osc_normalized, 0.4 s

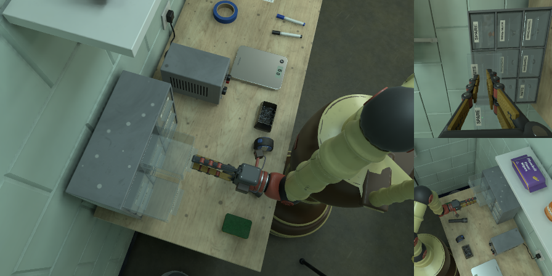R 520 259 252, 100 -1 0, 0 0 -100, 17. Camera 444 487 1114, 8 -33 -94, -95 -30 2

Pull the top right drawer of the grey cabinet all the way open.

[-0.069, -0.116, -0.002, -0.003, 0.002, 0.013, 0.60]
